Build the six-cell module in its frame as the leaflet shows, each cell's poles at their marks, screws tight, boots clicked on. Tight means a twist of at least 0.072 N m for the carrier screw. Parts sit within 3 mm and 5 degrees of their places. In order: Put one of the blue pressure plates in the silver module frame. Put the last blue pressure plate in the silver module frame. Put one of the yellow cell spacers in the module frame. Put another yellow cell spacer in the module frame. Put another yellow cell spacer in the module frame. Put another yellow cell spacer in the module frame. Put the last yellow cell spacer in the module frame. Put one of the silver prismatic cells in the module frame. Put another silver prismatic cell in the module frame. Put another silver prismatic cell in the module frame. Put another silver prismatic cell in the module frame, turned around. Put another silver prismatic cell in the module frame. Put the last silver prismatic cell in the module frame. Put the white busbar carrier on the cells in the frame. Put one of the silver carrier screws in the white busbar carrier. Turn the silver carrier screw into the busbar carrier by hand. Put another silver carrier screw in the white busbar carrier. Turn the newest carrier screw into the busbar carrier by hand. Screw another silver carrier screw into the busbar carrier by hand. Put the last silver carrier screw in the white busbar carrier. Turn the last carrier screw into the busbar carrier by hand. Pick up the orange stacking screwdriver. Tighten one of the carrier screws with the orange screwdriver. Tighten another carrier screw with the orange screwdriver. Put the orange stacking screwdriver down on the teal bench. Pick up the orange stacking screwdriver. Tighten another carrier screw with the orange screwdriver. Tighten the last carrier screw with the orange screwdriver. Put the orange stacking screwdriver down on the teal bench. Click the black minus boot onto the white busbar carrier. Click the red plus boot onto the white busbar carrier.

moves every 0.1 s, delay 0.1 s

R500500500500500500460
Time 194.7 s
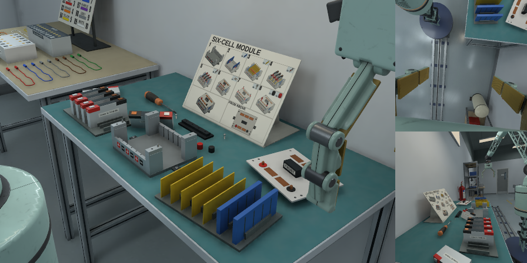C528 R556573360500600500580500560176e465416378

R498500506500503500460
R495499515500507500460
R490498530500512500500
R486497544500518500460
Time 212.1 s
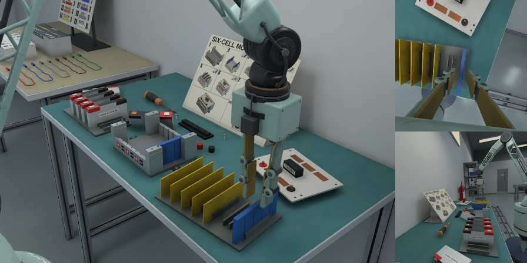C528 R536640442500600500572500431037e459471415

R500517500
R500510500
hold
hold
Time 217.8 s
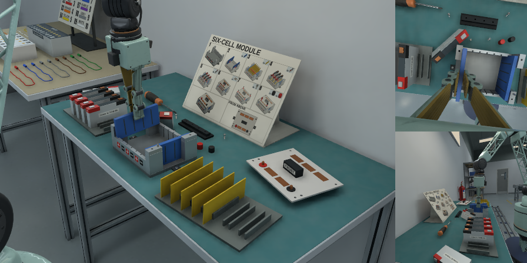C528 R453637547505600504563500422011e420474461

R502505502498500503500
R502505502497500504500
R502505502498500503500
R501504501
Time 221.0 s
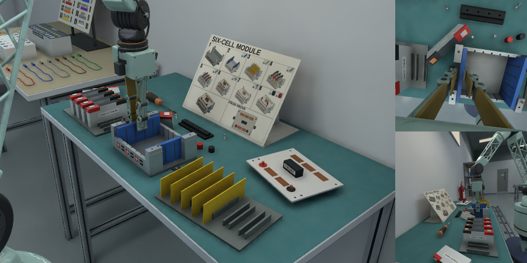C528 R454645548500600500563500422027e424478469

R500480500
R501470496
R505467491500500500503
R513474479500499500500
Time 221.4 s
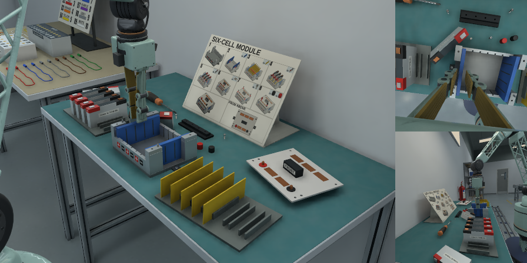C528 R455634546501600501563500422027e422474461

R520484467499498500500
R525493458499497501495
R527498455499497500500
R528500454499498500500
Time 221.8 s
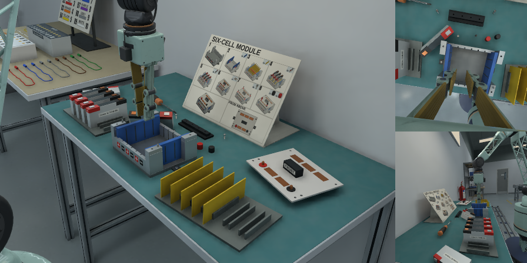C528 R464630531500600501566501425025e424469449

R527500454498498499500
R528500453498498499500
R528501453498497499500
R528500454498497499500
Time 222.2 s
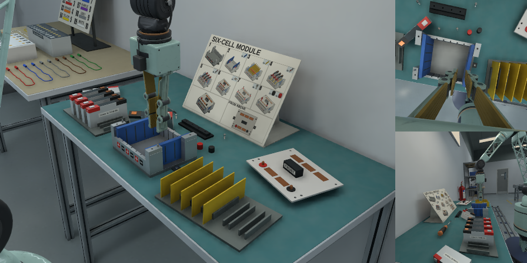C528 R476630511499600502569502427024e427466438

R527500454498497499500
R527502453
R527505455498498498500
R522513464497498498500
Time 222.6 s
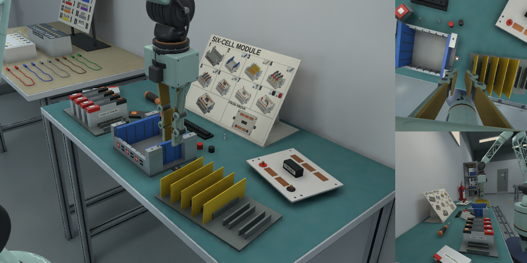C528 R487631492499600503571503430024e430464428

R516520474
R508524486497499499500
R503519494
R500512500
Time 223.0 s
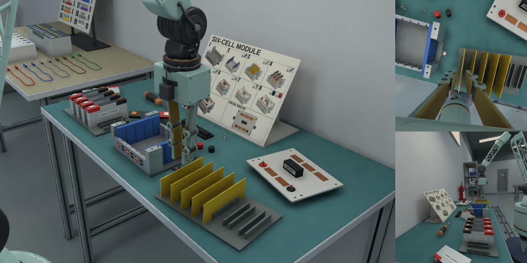C528 R492639485499600501572502431024e436466430

hold
hold
hold
R500508500
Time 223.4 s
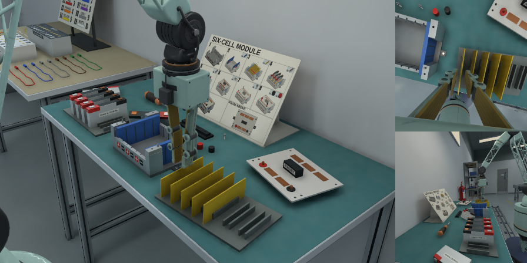C528 R492640485500600500572500431024e436466431

R500514500
R501517500
R500513499
R500507500
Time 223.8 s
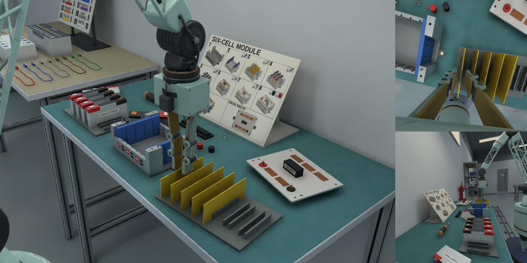C528 R492646485500600500572500431024e440468435

R500502500
hold
R500500500500501500476
hold
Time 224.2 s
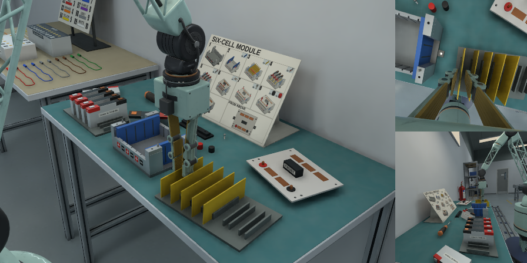C528 R492647485500600500572500431022e440468435

hold
hold
hold
hold
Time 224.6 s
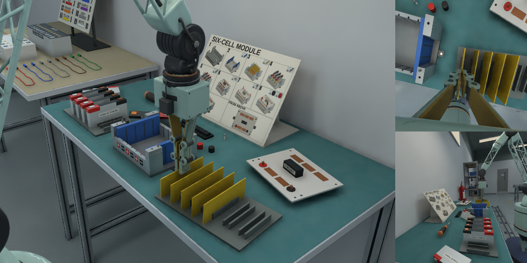C528 R492647485500600500572500430002e440468435

R500495500
R500485500
R500470500
R500456500
R499452503500500500500
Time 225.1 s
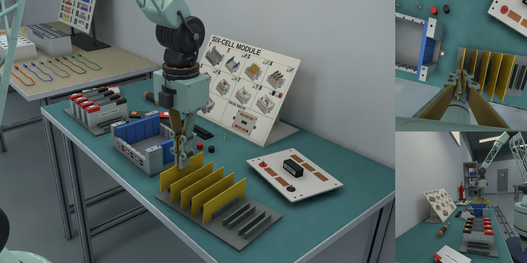C528 R492638485500600500572500430002e433465428

R496458509
R490470522500502500500
R484482537500504499500
R479492547501504499500
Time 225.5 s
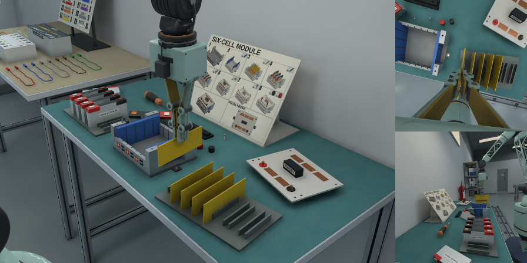C528 R489621491502600501570499429002e425462425

R477498551502504499500
R476501550504504500500
R477505548504504500500
R482514539504504500500
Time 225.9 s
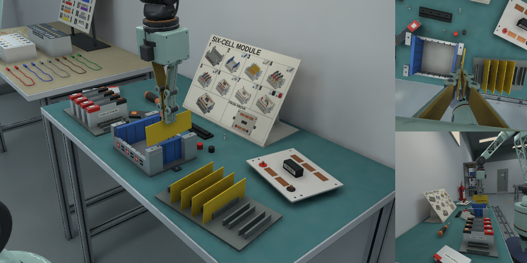C528 R479620512505600501565498424002e423464435

R488525525
R494530512503501501500
R498527504
R500518500
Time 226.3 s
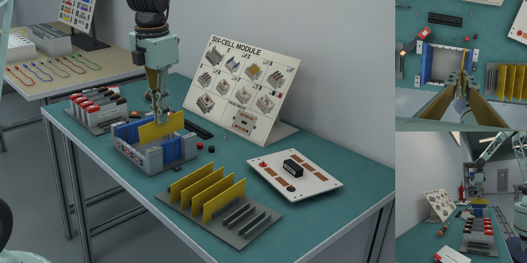C528 R475630521505600502563499422002e426468444

R501508500
hold
hold
hold
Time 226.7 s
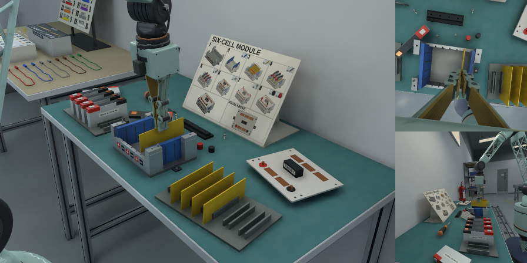C528 R475634521505600504563500422002e427468444

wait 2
R500501500
R500503500
R500505500
R500505500
R500504500
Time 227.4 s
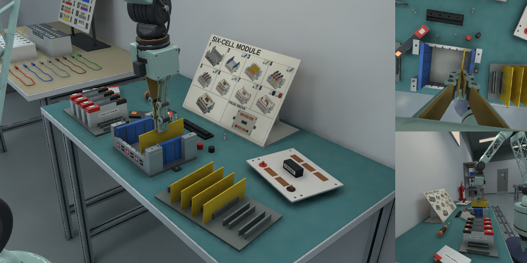C528 R475635521505600504563500422002e427469445

R499504499
R499505499
R499505500
R500504501
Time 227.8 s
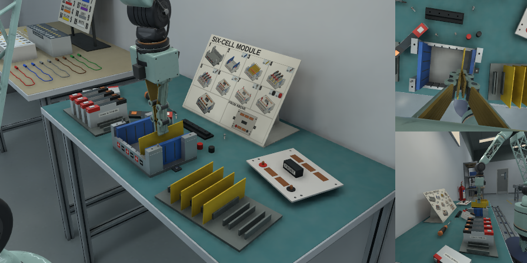C528 R475637521505600504563500422002e428469446

R501504501498500502500
R502505501498500503500
R503506502497500504500
R502505501
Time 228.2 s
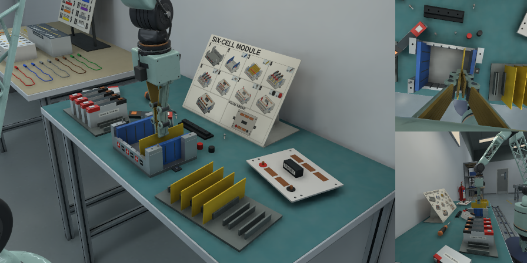C528 R475639521502600501563500422002e431471450

R501505501
R500504500
R500504500
R500505500
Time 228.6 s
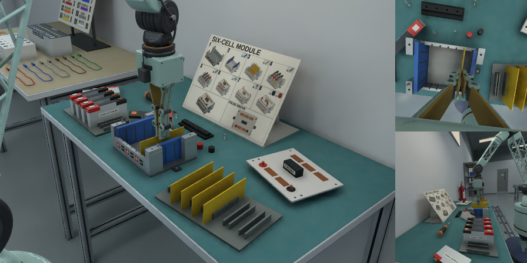C528 R475641521501600500563500422002e432472451

R500505501
R500505501
R500505500
R500505500
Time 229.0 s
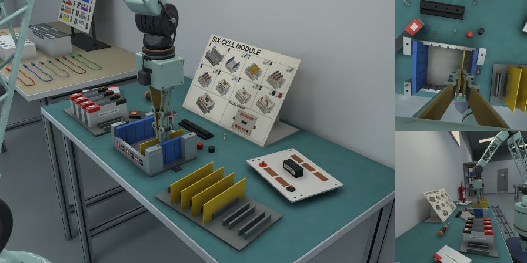C528 R475643522500600500563500422002e433473453

R500504500
R500505500
R501505500
R501505500
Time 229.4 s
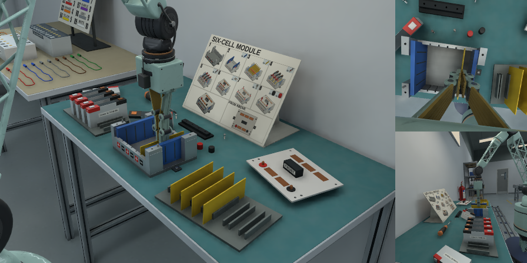C528 R475645521501600500563500422002e433473454

R500505500
R500505500
R500500500500500500500
hold
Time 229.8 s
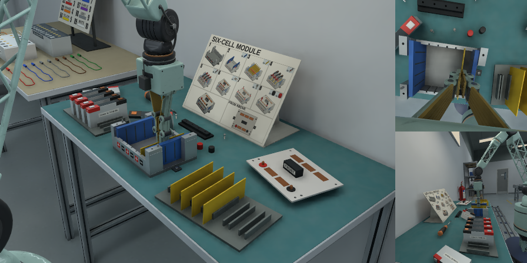C528 R475646521500600500563500422002e434474454

hold
hold
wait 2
R500500500500500500514
R500500500500500500507
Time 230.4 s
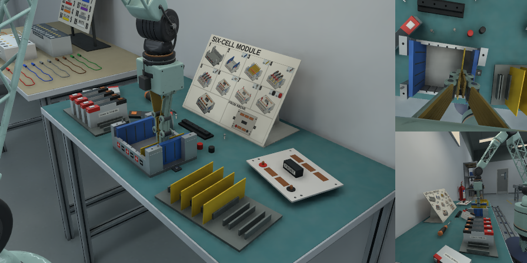C528 R475646521500600500563500422004e434474454

hold
hold
R500499500
R500491500
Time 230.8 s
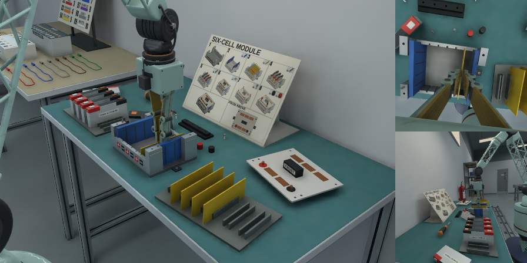C528 R475646522500600500563500422012e434474454

R501481499
R502470496
R504466493500500500511
R510472481500499500500
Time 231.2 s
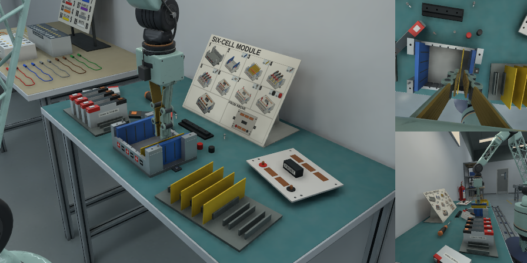C528 R476635520501600500563500422013e430470447

R517483469499497500500
R522492459499497501500
R524497455499497500500
R525500453499496500500
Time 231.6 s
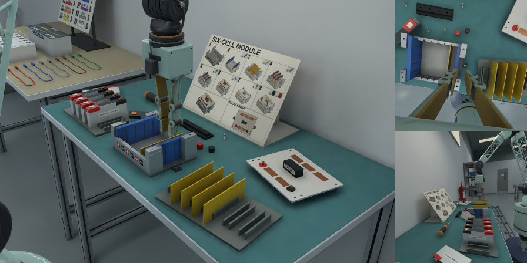C528 R484630505500600501566501425024e430466435

R525500453499496499500
R525501453498497499500
R524505455498497499500
R520513464498497499500
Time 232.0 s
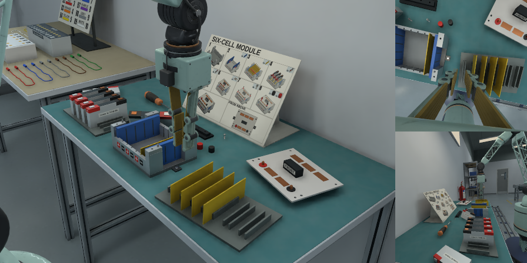C528 R495631485499600502570502429024e433464426

R514521474
R507523486497499499500
R502520494
R500511500
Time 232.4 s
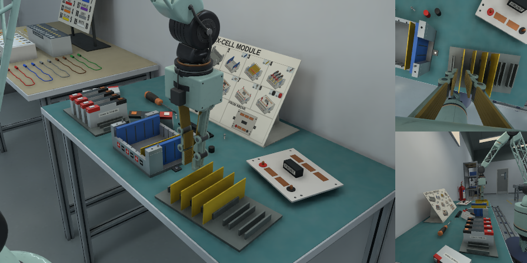C528 R498639478499600501572502430024e439466428

R500504501
hold
hold
R500508499
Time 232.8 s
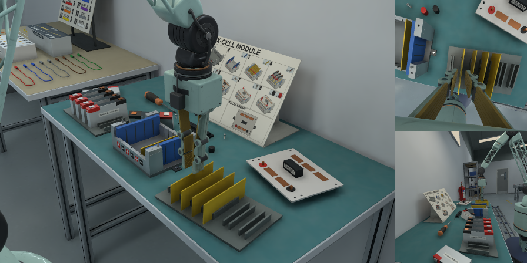C528 R499640478500600500572500430024e439467429

R500514499
R500517500
R499513500
R500507500
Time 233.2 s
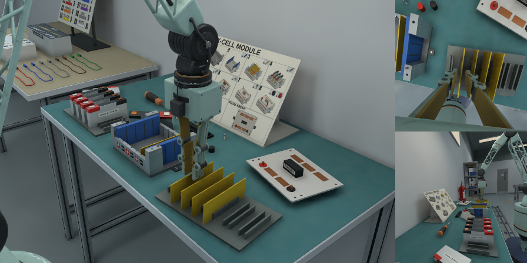C528 R498646478500600500572500430024e443468432

hold
R500500500
R500500500500499499476
R500500500
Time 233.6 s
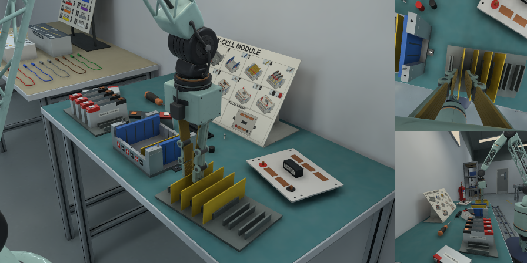C528 R499647478500600500572500431024e443469432

R500500500500500500500
hold
R500500500
hold
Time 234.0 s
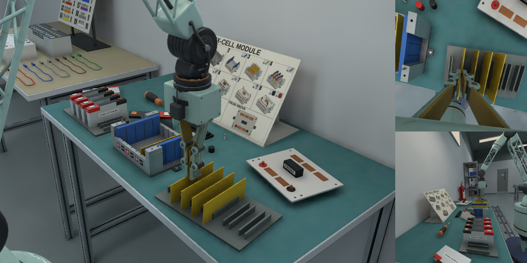C528 R498647478500600500572500431002e443469432

hold
hold
R500495500
R500486500
R500473500
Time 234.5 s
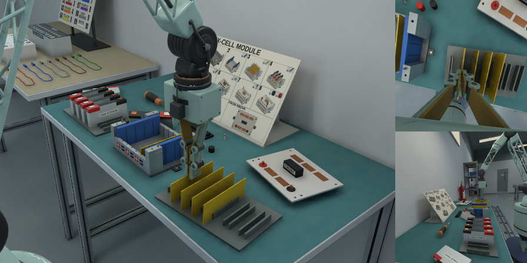C528 R498644478500600500572500431002e441468431

R500461501
R496455506
R490458516500501500500
R484467527500502500500
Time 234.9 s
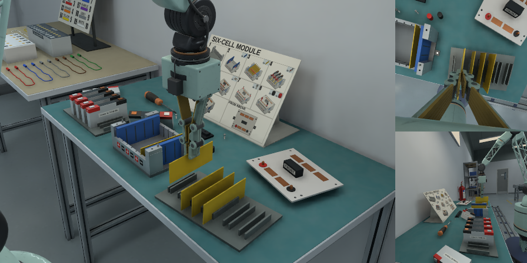C528 R497627481501600501572500430002e430463423

R479479537500503500500
R476489543501503500500
R474496546502503500500
R473499545503503501500
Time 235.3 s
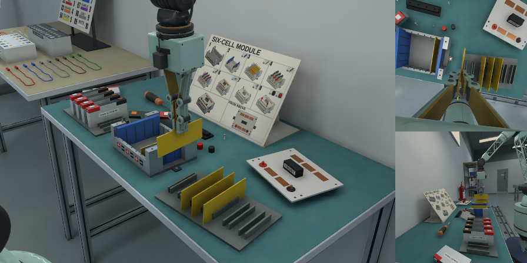C528 R487620498504600500568497427002e425463427

R473500546504503501500
R474502545504503500500
R474507545503503500500
R477517539503502500500
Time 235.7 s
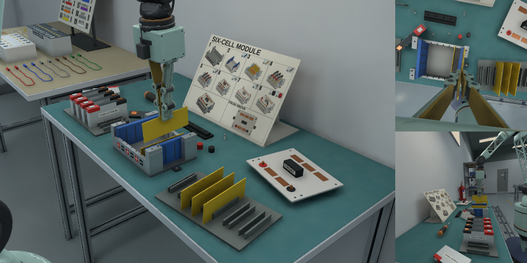C528 R476621516505600502565498424002e423465436

R481527531503502501500
R488529520
R494525511
R498516503
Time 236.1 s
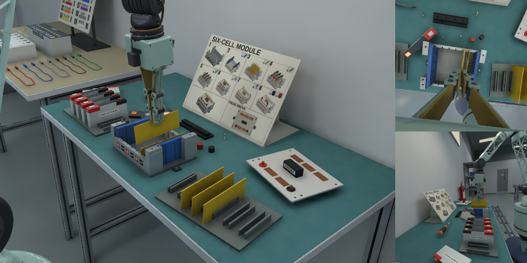C528 R471632526505600503563499422002e425468446

hold
hold
hold
hold
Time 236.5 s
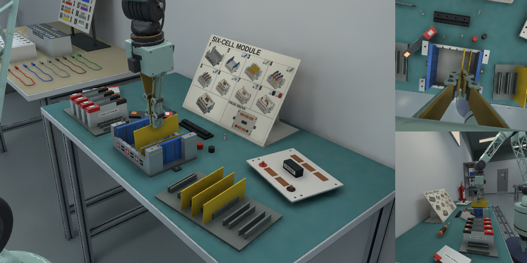C528 R471633526504600504563500422002e425469447

hold
R500501501
R500502501
R500504500
R500504500
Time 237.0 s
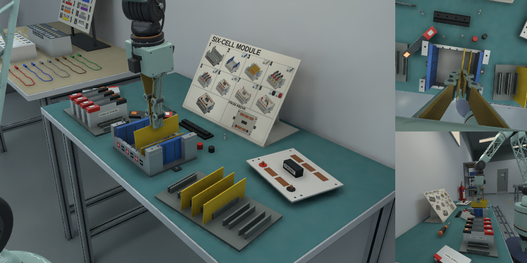C528 R471634526504600504563500422002e426469447

R500504500
R499504499
R499505499
R499505499
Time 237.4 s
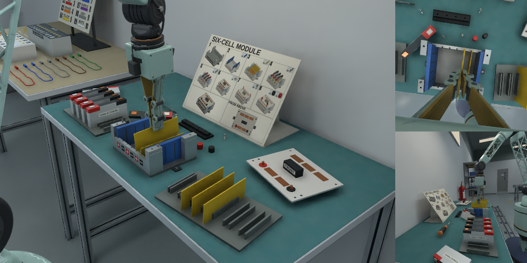C528 R470636526505600504563500422002e426469448

R499505499
R500504500499500500500
R501504501498500502500
R502505502497500503500
